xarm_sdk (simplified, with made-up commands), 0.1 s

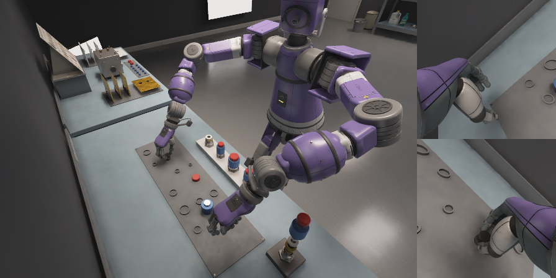R 560 -192 30, -1 0 -100, 97 26 -1, 21, tips 15 28 124, 24 64 125, 6 64 125, -10 40 64. L 591 310 162, 0 1 -100, -98 17 0, 50, tips 15 -14 125, 24 -79 125, 6 -79 125, -10 -40 66. Base. Camera 814 573 789, -41 -64 -65, -83 55 -2
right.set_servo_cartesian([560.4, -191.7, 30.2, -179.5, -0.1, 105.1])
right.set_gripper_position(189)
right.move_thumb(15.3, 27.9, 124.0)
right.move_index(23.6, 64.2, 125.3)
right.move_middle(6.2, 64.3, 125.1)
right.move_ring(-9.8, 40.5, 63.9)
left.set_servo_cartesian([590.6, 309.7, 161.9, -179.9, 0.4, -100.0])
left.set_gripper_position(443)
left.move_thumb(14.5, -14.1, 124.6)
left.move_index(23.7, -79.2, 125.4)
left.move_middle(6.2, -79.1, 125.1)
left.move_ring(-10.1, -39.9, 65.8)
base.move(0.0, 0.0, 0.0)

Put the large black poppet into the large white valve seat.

right.set_servo_cartesian([559.3, -191.5, 40.8, -179.5, -0.1, 105.3])
right.set_gripper_position(56)
right.move_thumb(16.3, 37.8, 122.0)
right.move_index(22.5, 58.4, 124.3)
right.move_middle(6.2, 58.3, 123.2)
right.move_ring(-9.8, 40.5, 60.9)
left.set_servo_cartesian([590.6, 309.7, 162.0, -179.9, 0.4, -100.0])
left.set_gripper_position(442)
left.move_thumb(14.6, -13.4, 124.6)
left.move_index(23.7, -80.0, 125.2)
left.move_ring(-10.1, -40.0, 65.5)
base.move(-0.1, 0.0, 0.0)
